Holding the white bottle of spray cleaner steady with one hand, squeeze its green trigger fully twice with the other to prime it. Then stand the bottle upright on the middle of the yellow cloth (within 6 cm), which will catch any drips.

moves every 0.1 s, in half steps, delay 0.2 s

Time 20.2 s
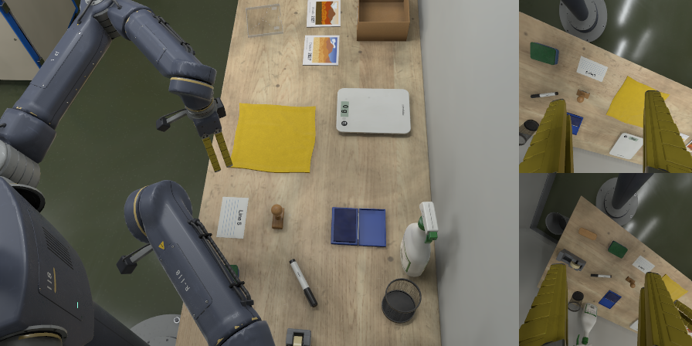C559 R441734341500600500461500592110e483681265 L442758427500600500461500592110e385704491

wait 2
R497502500500502503500
R493502497496504505500
R489504495494506509500
R484504494492510513500
R478504493490512517500
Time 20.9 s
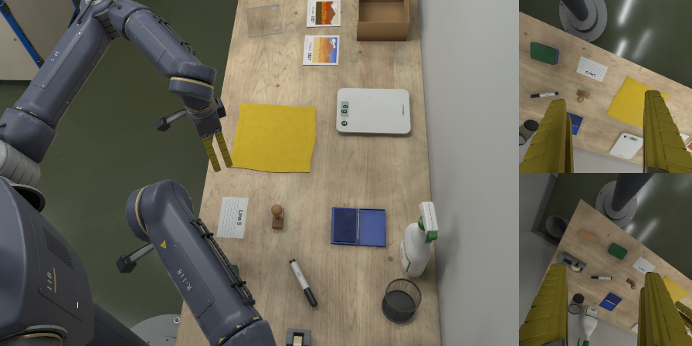C559 R440734340497600498463500593110e483681266 L442758427500600500461500592110e385704491

R473504492487514519500
R469504490484516523500e506518513
R466502490481518525500e508520511
R463498489477520530500e510526515
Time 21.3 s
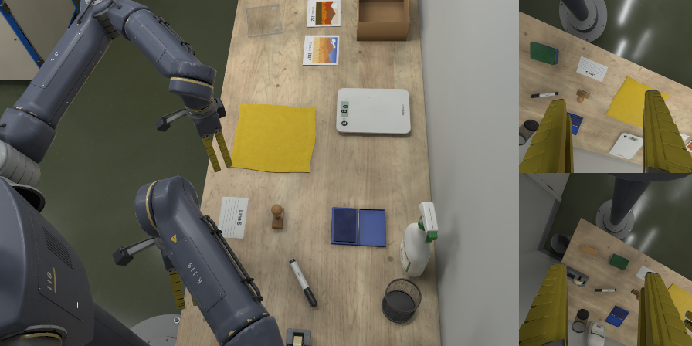C559 R435735339484598491472504596110e485685268 L442758427500600500461500592110e385704491

R459492490474522533500
R456486489470524533500
R454480490466524536500
R455472492463524538500
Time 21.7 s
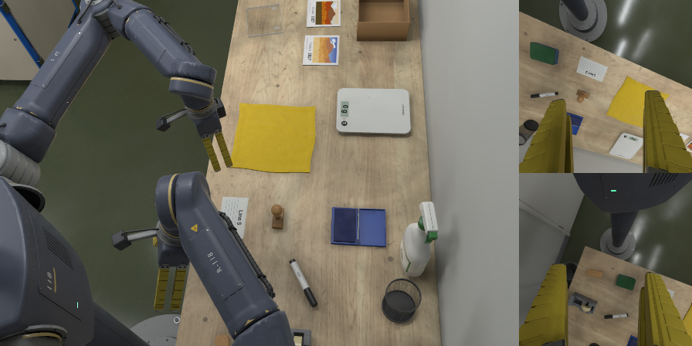C559 R426734336461590479485516597110e486690271 L442758427500600500461500592110e385704491

R459462494458522541500
R463454496454520542500
R468446500449518543500
R476436504446516545500e508558526
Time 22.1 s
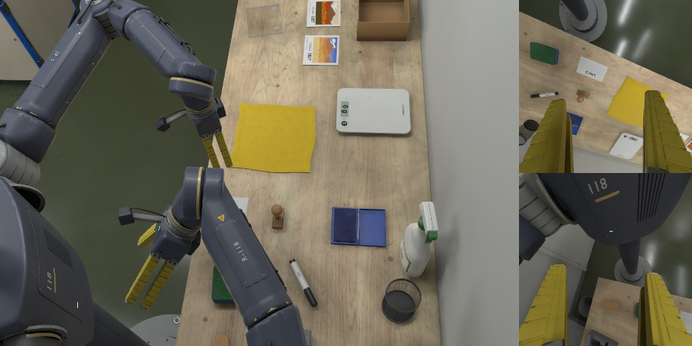C559 R417727335434567465493541591110e489699276 L442758427500600500461500592110e385704491

R488428511444514546500e508566526
R503424518441508548500e507568527
R516420523439502550500e504568527
R534418528438498551500e501572526
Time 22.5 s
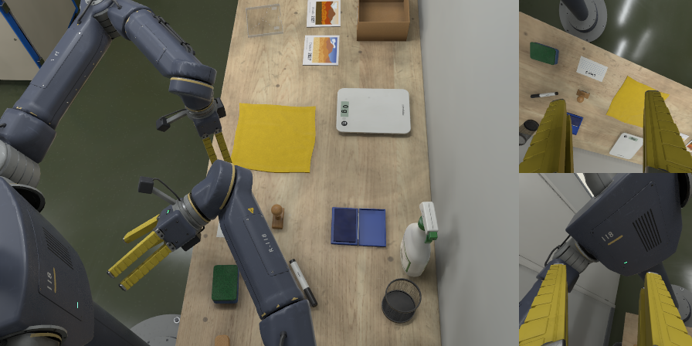C559 R413713336415526455484570570110e491710282 L442758427500600500461500592110e385704491

R553420534439492552500e498574526
R570428541440486554500e496576525
R586436547441482556500e493578525
R604448552444476559500e490578524
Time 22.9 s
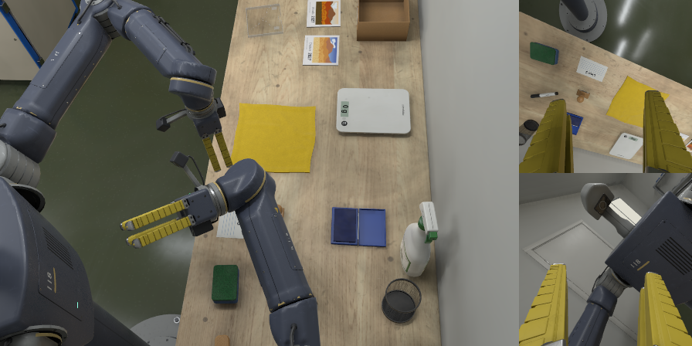C559 R422696343416474452455582534110e491724288 L442758427500600500461500592110e385704491

R623466553449470560500e487578524
R635486557455466561500e484578523
R646506559460464565500e480578521
R652528557467462564500e478576520
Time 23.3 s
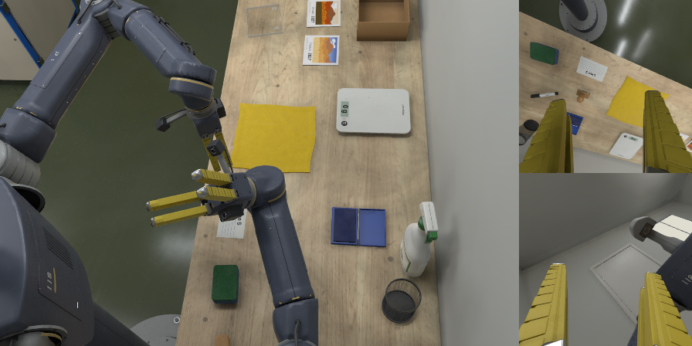C559 R445687354446427458422562493110e489739293 L442758427500600500461500592110e385704491

R655546551474460564500e477572516
R658562541484458565500e476566512
R656566525493458563500e480554509
R655566519505460560500e482540513
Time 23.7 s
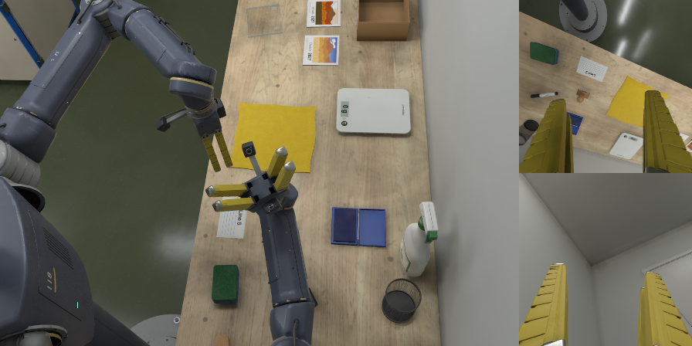C559 R477693365495405468410518459110e485755297 L442758427500600500461500592110e385704491

R648562534512466555500e484522536
R635562554515470550500e482508559
R625566557519474548500e484500567
R612572549522478546500e483498566
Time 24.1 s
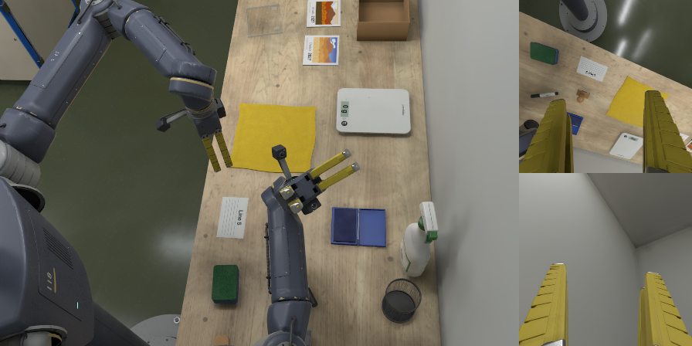C559 R509707371540414469424487437110e481764302 L442758427500600500461500592110e385704491

R599580543526480545500e480496563
R585586538530484543500e479496561
R571588531530488540500
R559590525531492537500
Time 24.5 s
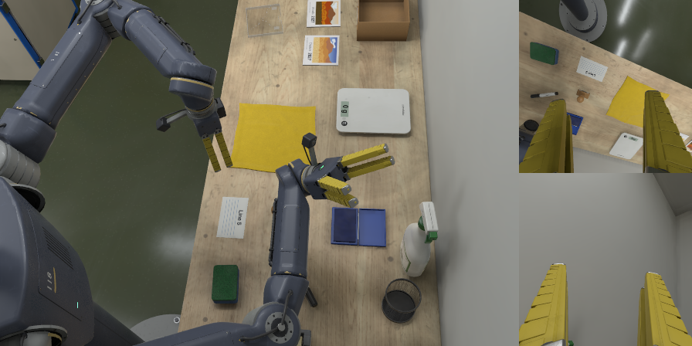C559 R532723381568437464440479423110e476763316 L442758427500600500461500592110e385704491

R545590520532494536500e479494546
R533588516531498534500e479494544
R522584514531500530500e480494541
R514580512528502527500e480494538
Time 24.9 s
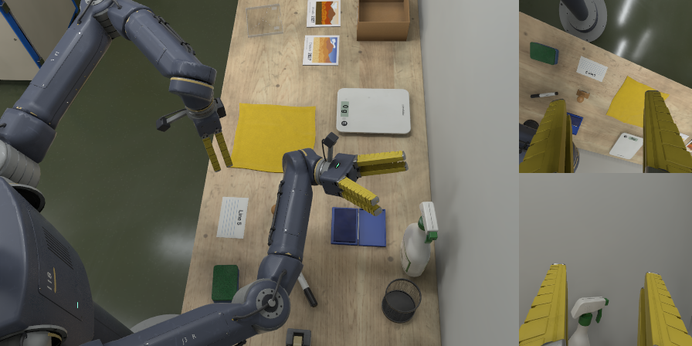C559 R544743386583465456448484416110e471763328 L442758427500600500461500592110e385704491

R507574510526504523500e481494535
R502568506525506522500e481494533
R496562505523506518500e483494529
R493554505520506515500e486494525
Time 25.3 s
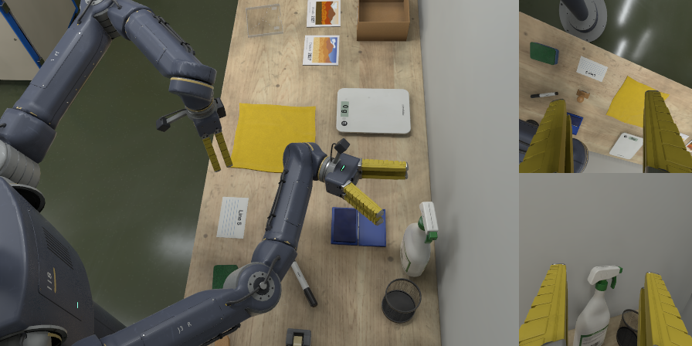C559 R547760388585489449448492415110e467761337 L442758427500600500461500592110e385704491

R493546505518506515500e488496521
R492538503514506512500e490496517
R492530503511506509500e492498513
R494522502509504506500e494498509
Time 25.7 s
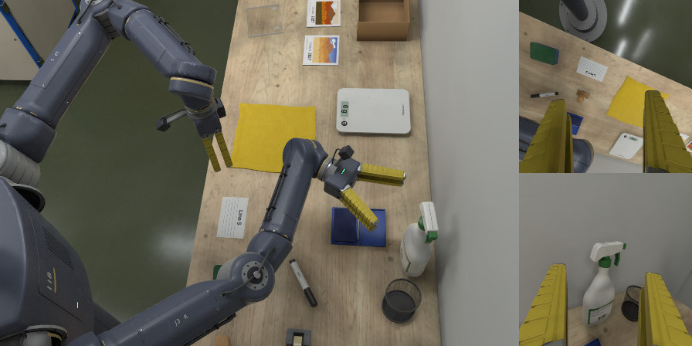C559 R545771389583506444444498417110e464761342 L442758427500600500461500592110e385704491

R496514501505502504500
hold
R500502500501500502500
hold
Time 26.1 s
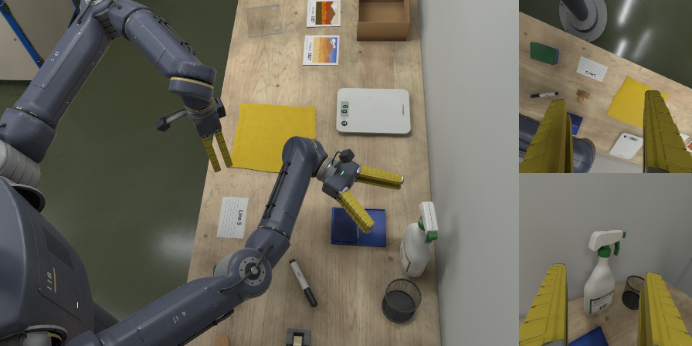C559 R544775389581511443442500418110e462760345 L442758427500600500461500592110e385704491

hold
R519508492500500500460
R536514482500500500460
R548516474500500500460
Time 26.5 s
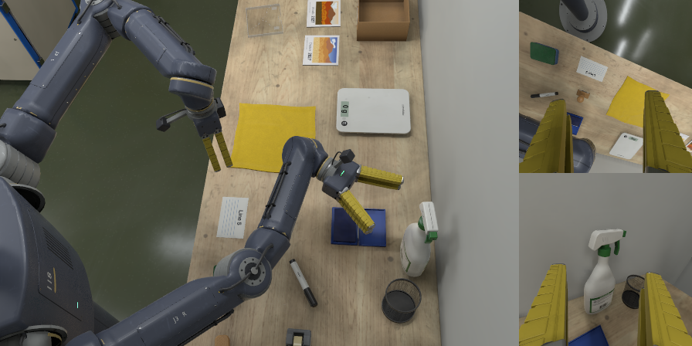C559 R545775389581512443442500418110e462760345 L442758427500600500461500592110e385704491

R551512472500500500460
R554508469500498500460
R552502469500498500471
R545498471
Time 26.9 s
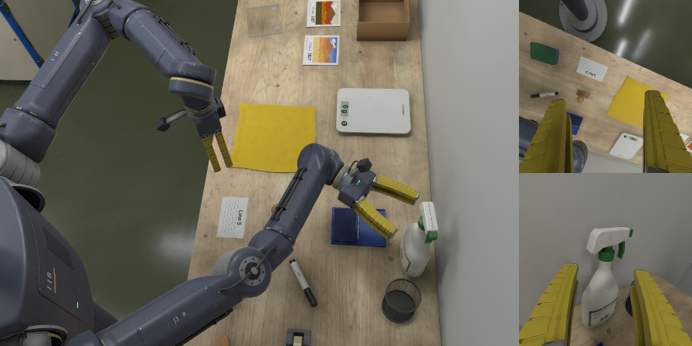C559 R555778384581512442442500419078e462759345 L442758427500600500461500592110e385704491

R534498476500498500494
R523500484
R515500490
R508500497
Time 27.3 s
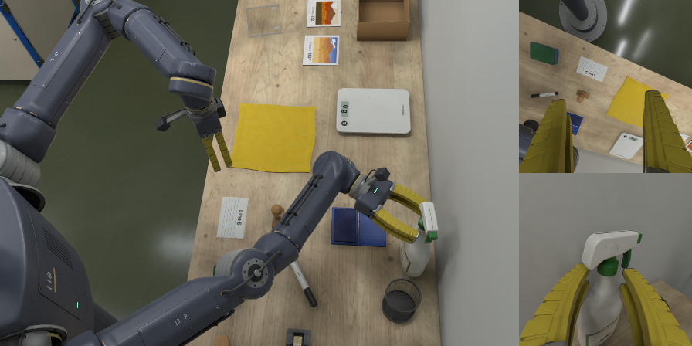C559 R563778378581512443442500418052e463758344 L442758427500600500461500592110e385704491

hold
R500500500
R500500500500500500460
R500500500500500500460
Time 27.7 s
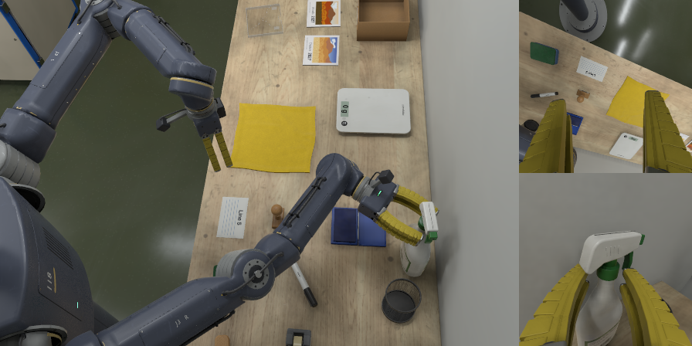C559 R565778377581512443443500418052e464757344 L442758427500600500461500592110e385704491

R500500500500500500460
hold
R500500500500500500460
R500500500500500500466
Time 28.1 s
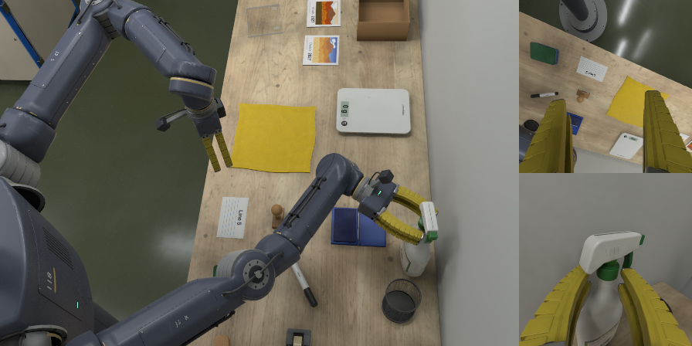C559 R565778377581512443442500418040e464757344 L442758427500600500461500592110e385704491

hold
hold
R500496500
R494482502
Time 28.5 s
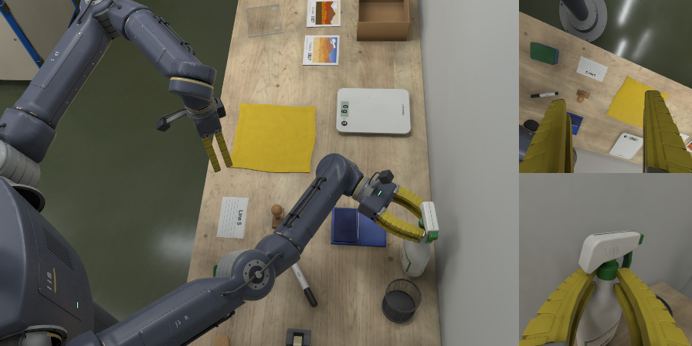C559 R565778377581512443442500418030e464757344 L442758427500600500461500592110e385704491

R487466502e521496473
R484452501
R486452500
R491468501
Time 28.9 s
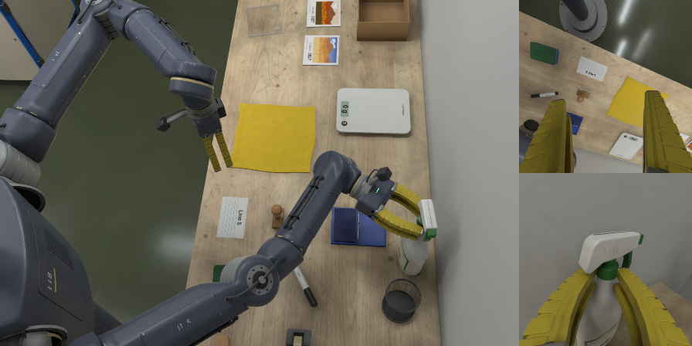C559 R563775377581513443443499418030e466758341 L442758427500600500461500592110e385704491

hold
hold
hold
hold
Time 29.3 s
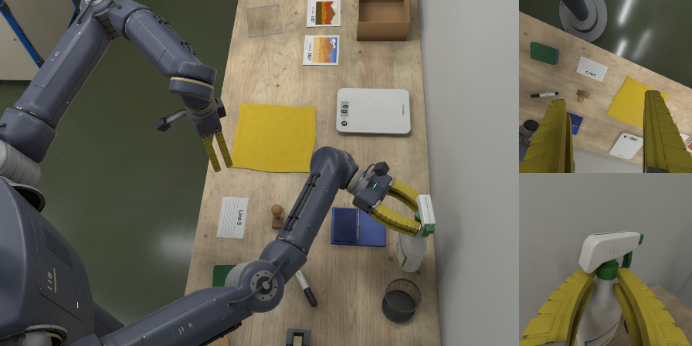C559 R561770377581512443442500418030e469757337 L442758427500600500461500592110e385704491

R500494500
R500492500
hold
hold
hold
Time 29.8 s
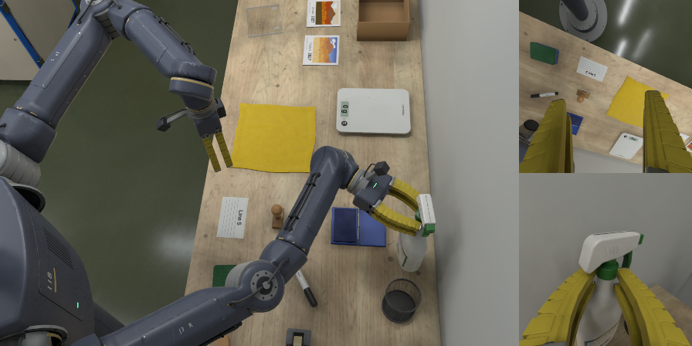C559 R561769377581512443442500418030e469757337 L442758427500600500461500592110e385704491

R490496507 L505498507492494503500
R479496515 L509496516485486506500
R469498522 L514494527477480509500
R464498522 L519494531474478511500
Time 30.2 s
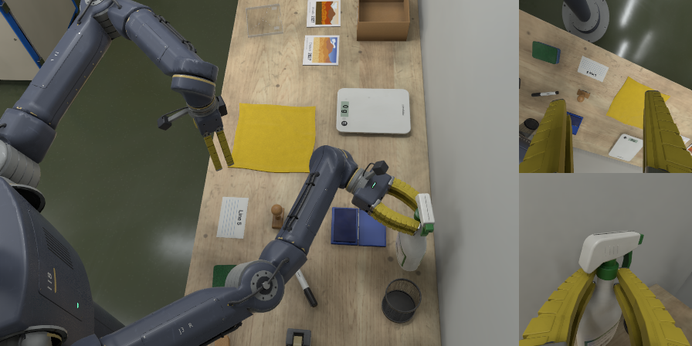C559 R560769378581512443443500418030e469757337 L443757428499600496458503591110e384705491

R462498526500496500500 L524492534472476509500
R462498526500492500500e503508491 L526494538472476509500
R463498524500492497500 L529492541474476511500
R463496524500494497500 L533494543474476511500
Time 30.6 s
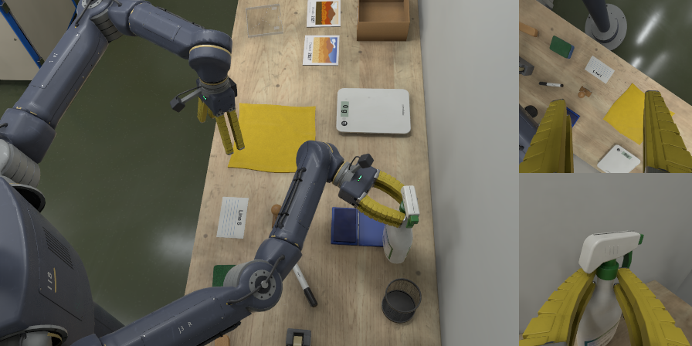C559 R553769383583513445445499417030e468759338 L447756435494597477443516580110e380710494

R464498525500494500500 L539494546472476509500
R464496525499492498500 L541496545472476509500
R463498524499492498500 L549498539474476511500
R463496524499492498500e499504498 L556500534474476511500
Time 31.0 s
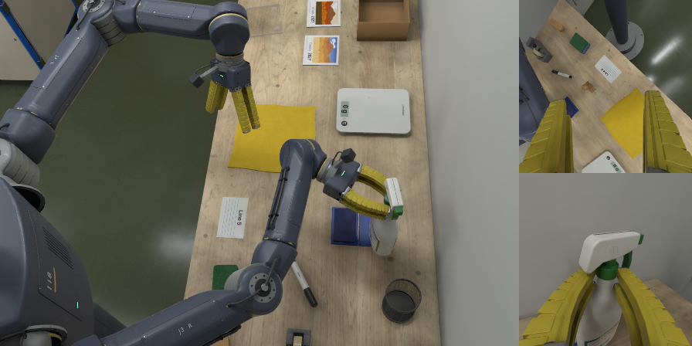C559 R545769389586513450450500414030e468761336 L455754444492589456428525565110e378714495

R462496526500492500500e498500501 L560510526475476510500
R464496525502492499500e497502502 L561522521475476510500
R463496524502494499500 L558534513472476509500
R463496524499494498500 L555544508472476509500
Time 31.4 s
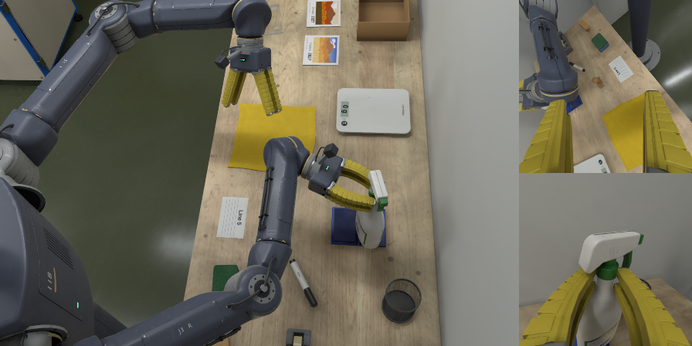C559 R536769394589513456455500411030e467763336 L467756451494578438416529546110e384718493

R462496526499492498500e484518509 L548552503475476510500
R462498526500492500500e478528510 L544556496475476510500
R462498526500492500500e478526510 L540558494472474509500
R462496529499492498500e476526512 L537556494472474509500
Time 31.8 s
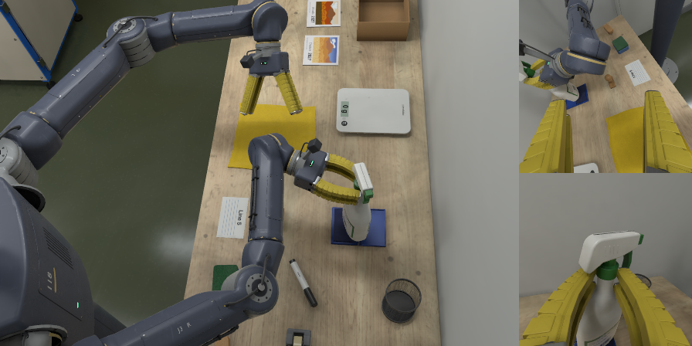C559 R529769399591512461460500408030e465765337 L478765452500564423408529525110e392728488

R462498526499492498500e474530511 L533554492472476509500
R462496526500492500500e478524510 L531554485472476509500
R462496526502490499500 L530554487474474511500
R464496525500490497500 L527550486474476511500
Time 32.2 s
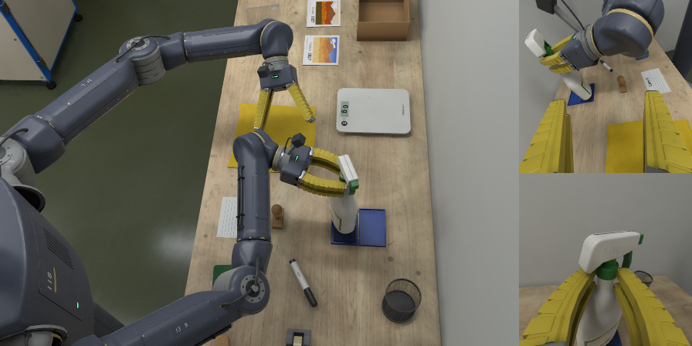C559 R520769405593513466466499406030e460771339 L486777451510548413403524502110e396741484

R466500524500488500500 L524546486472476509500
R469498522500488500500 L521542485472474509500
R475496517500490500500 L519538485474474508500
R482496513499490498500 L517534486475476510500
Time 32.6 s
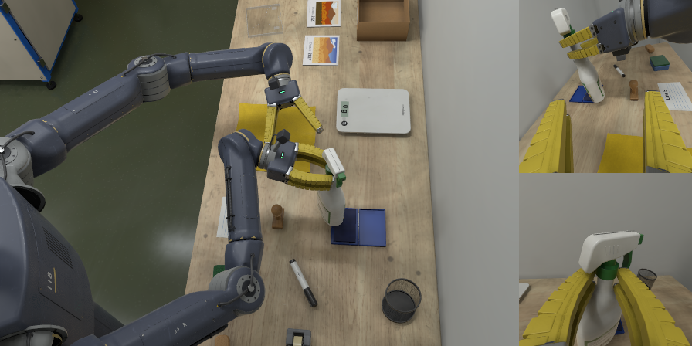C559 R513769410596513474474500403030e457775340 L492787448523531408403514481110e396753480

R490496507 L514528488477478509500
R496498501 L510520490480482507500
L505512497488488504500
L502504499
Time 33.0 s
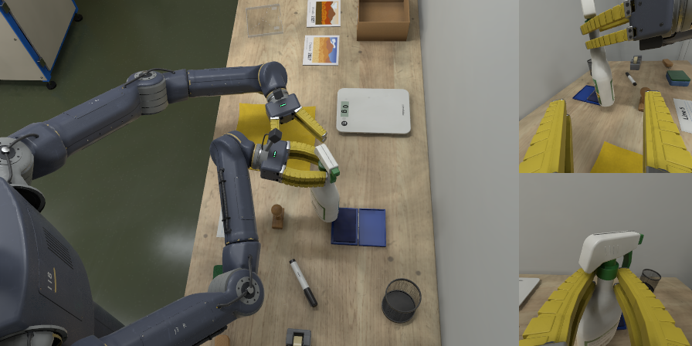C559 R510769413597512480480500402030e456776340 L495794445536517408407503464110e393765478

hold
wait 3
R500498500
hold
hold
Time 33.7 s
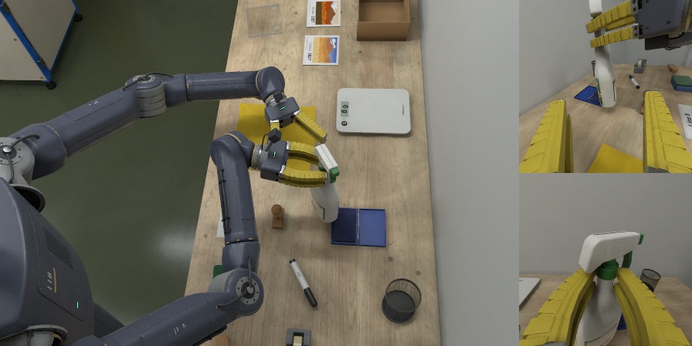C559 R510769413597512479479500402030e456776340 L495795445539514409408500460110e391768477

hold
L514504471
L525510441
L533512421
L534512420
L535510417
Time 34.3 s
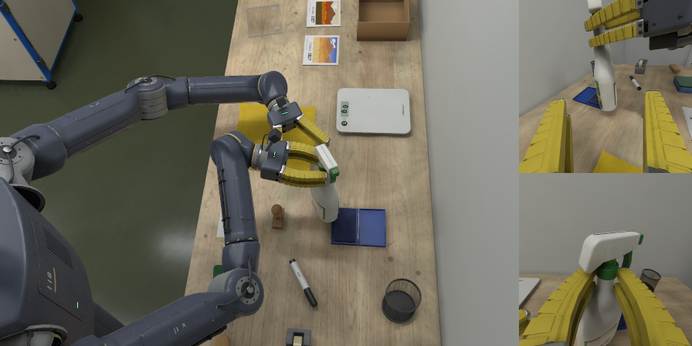C559 R510769413597512479479500402030e456776340 L498796439539514409408500461110e392769475

L534506420500500500490
L530502431
L523502445500500500475
L514502464
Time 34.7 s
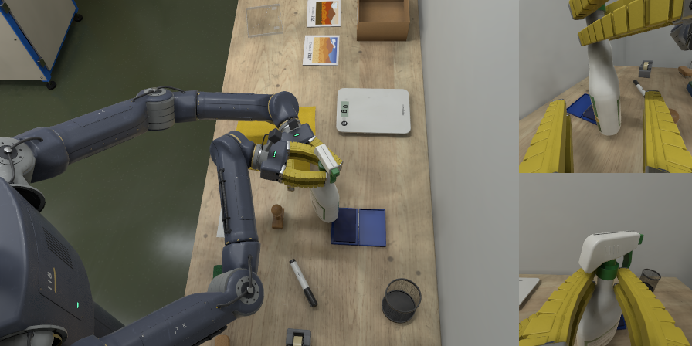C559 R510769413597512479479500402030e456776340 L505798421539514409408500461110e398773469

L508500477
L505500489
hold
hold
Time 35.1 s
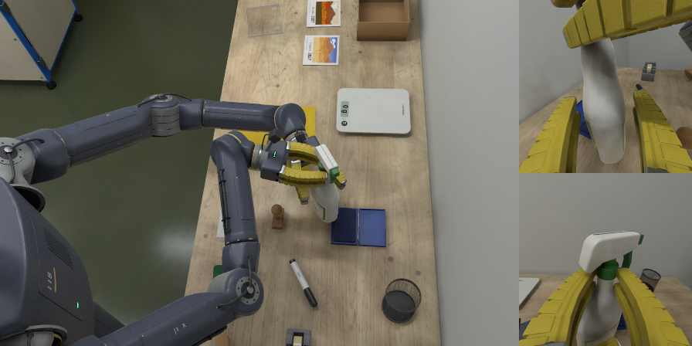C559 R510769413597512479479500402030e456776340 L509798413539514409408500461086e401775465

L500500500500500500460
L500500500500500500460
L500500500500500500460
hold
L500498500500500500460
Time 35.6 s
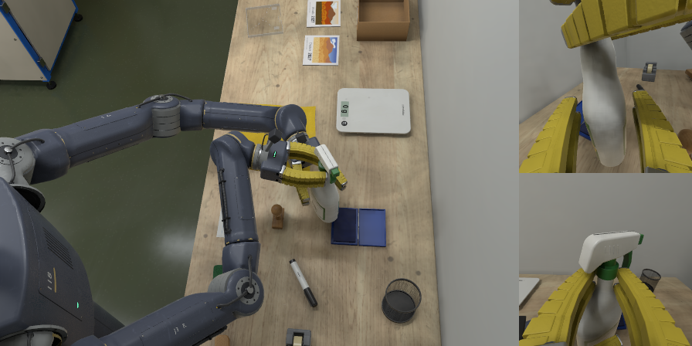C559 R510769413597512479479500402030e456776340 L509798412539514409408500461081e401775465

L500498500500500500460
L500498500500500500490
L500500500500500500490
L500500500500500500490
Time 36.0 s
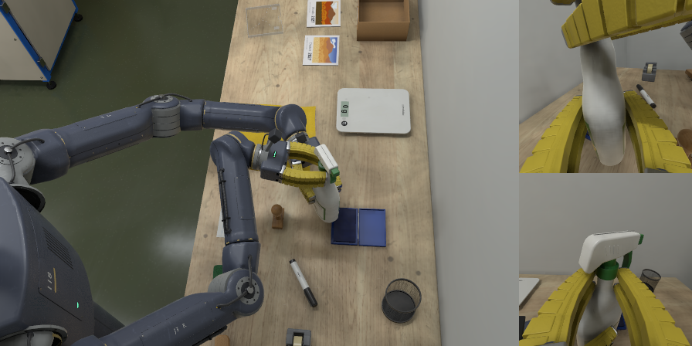C559 R510769413597512479479500402030e456776340 L509798412539514409408500461054e401775465

L500500500500500500490
L500500500500500500490
hold
hold
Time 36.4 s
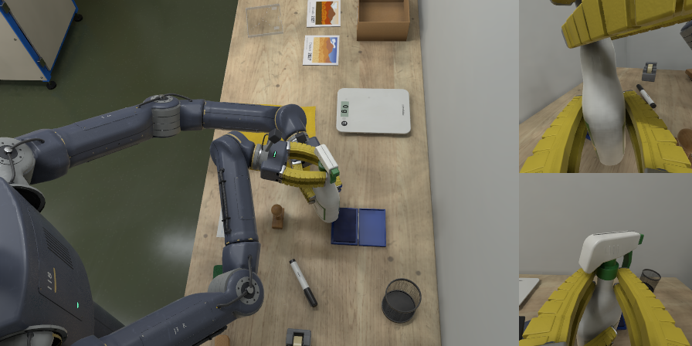C559 R510769413597512479479500402030e456776340 L509798412539514409408500461054e401775465

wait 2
R500500500501500502540
R500500500501500502540
R500500500500500500540
R497500500500500500540
R499502498500500500536
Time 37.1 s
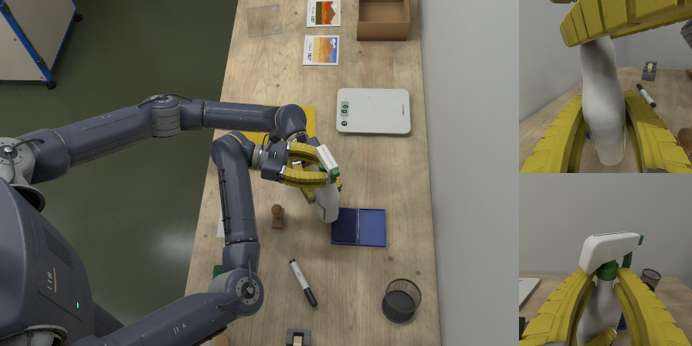C559 R510769413597512480479500402037e456776340 L509799412539514409408500461054e402775465

Re504494499
L500494500
hold
R499500498500494500511
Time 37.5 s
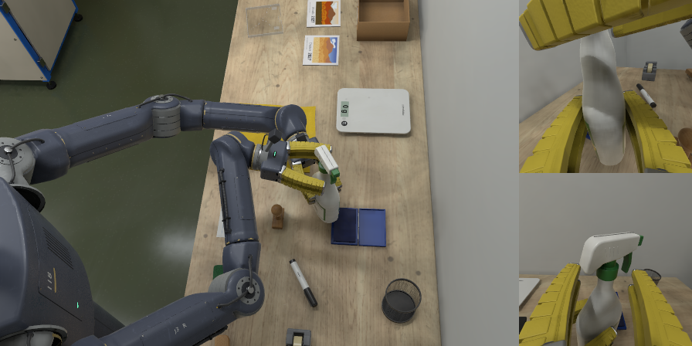C559 R510769413597512480479500402079e457776340 L509799412539514409408500461054e402775465

R499498496500480497500
R501500494501470494500
R503500493500466493500
R503500493500466493500e540502428
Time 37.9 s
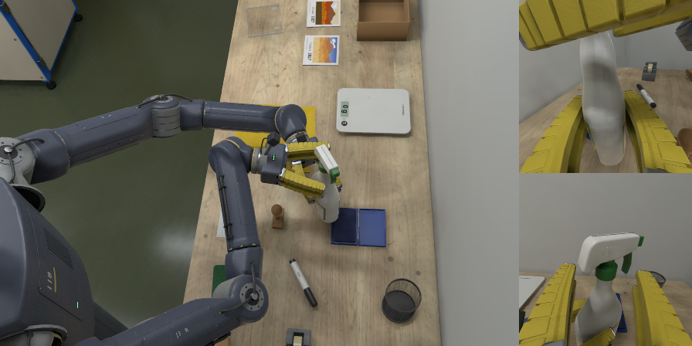C559 R510769412599510489489501401090e459777336 L509799412539514409408500461054e402775465

R504500492501468494500
R507498495501468494500
R507498500500466493500
R508500501501466492490e530494431
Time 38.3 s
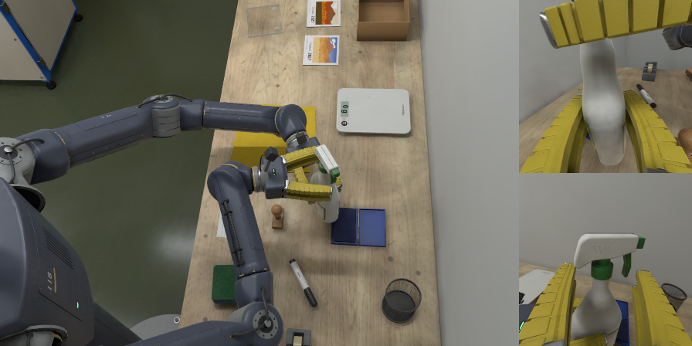C559 R511769411599506513513501401090e467778321 L509799412539514409408500461054e401775465

R508500504501466492500e529490433
R505498504501474494500
R503498500500486497500
R501498502500496500500
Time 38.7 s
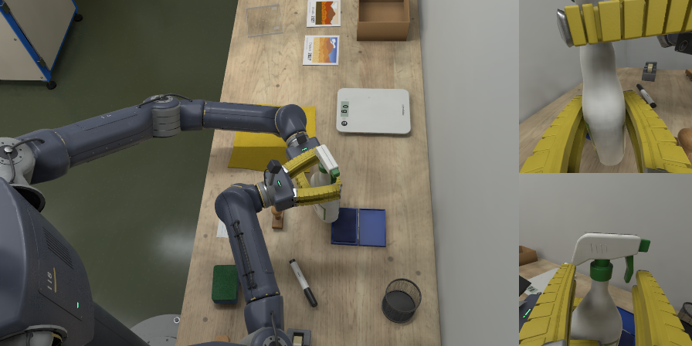C559 R512769411593500536536500407090e472777307 L509799412539514409408500461054e402775465

R500500500
R500500500500500500460
R500500500500500500460
R500500500500500500460
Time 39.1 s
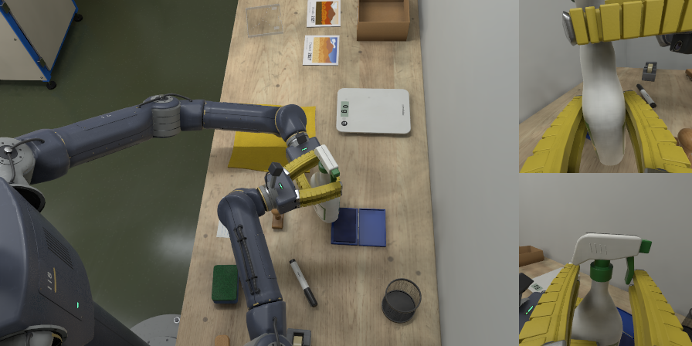C559 R512769411592500539539500408079e473777304 L509799412539514409408500461054e402775465

R498500501500500500466
hold
hold
hold
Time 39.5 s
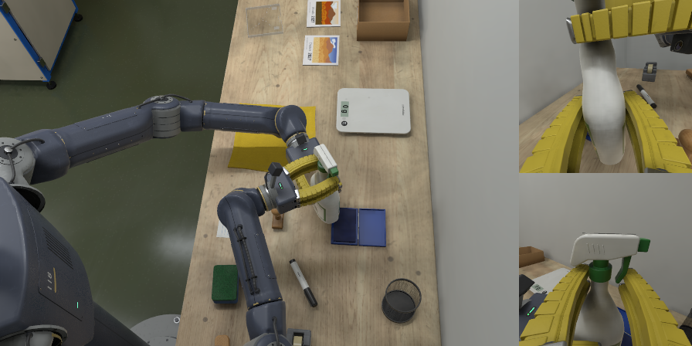C559 R512769412592500539539501408047e473777304 L509799412539513409408501461054e401775464

hold
hold
hold
R500500497497498500531
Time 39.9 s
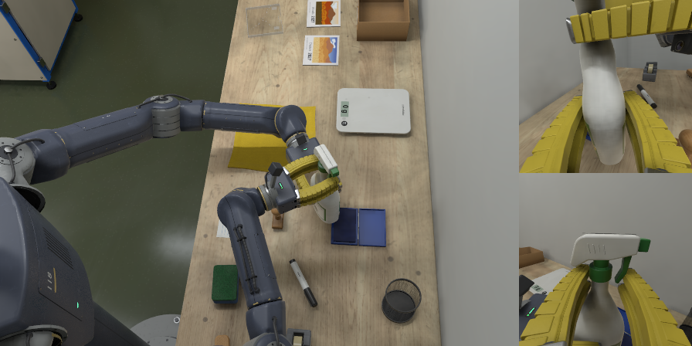C559 R512769412592500539539502408046e473777304 L509799412539514409408501461054e401775465

hold
hold
hold
hold
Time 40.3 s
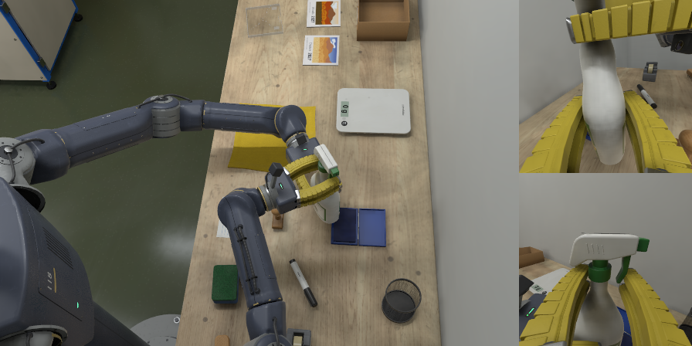C559 R513769411592500539539501408057e473777304 L509799412539513409408500460054e401775465

R500498500499500498500
R500500500499500498460
R500500500500500500460
R500500500500500500460
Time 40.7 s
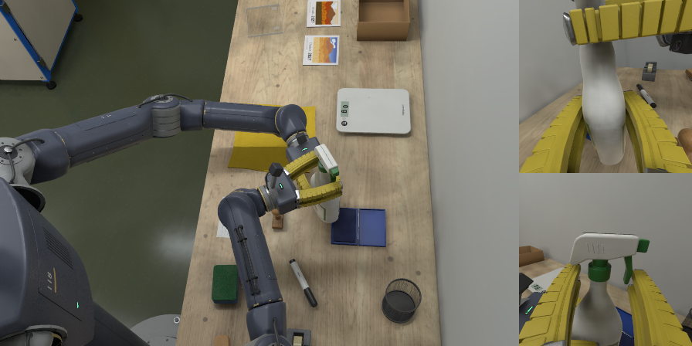C559 R512769411592500539539500408078e473777304 L509799412539514409408500461054e402775465

R498498501500500500460
R498500501500500500465
hold
hold
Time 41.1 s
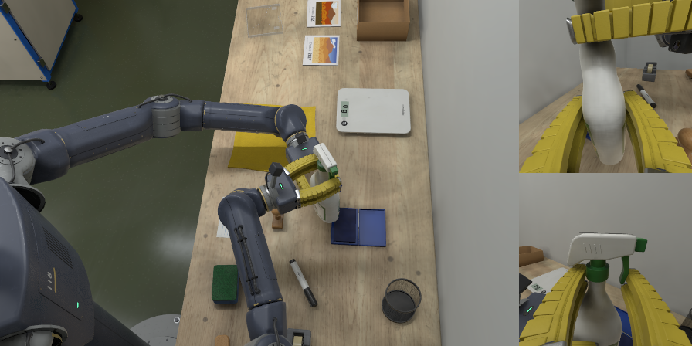C559 R512769412592500539539500408053e473777304 L509799412539513409408501461054e401775465

hold
hold
hold
R499500498497500500531
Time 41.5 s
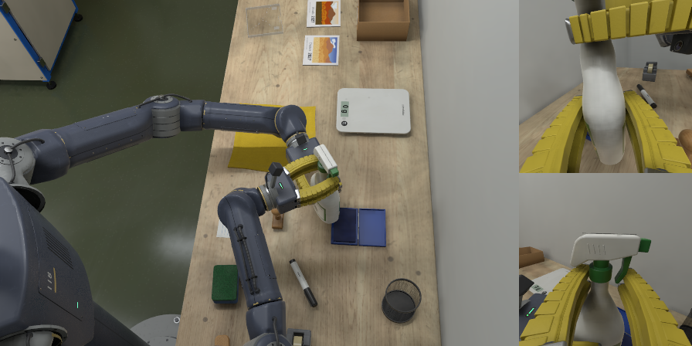C559 R512769412592500539539501408046e473777304 L509799412539514409408501461054e401775465

hold
hold
R500500497
hold
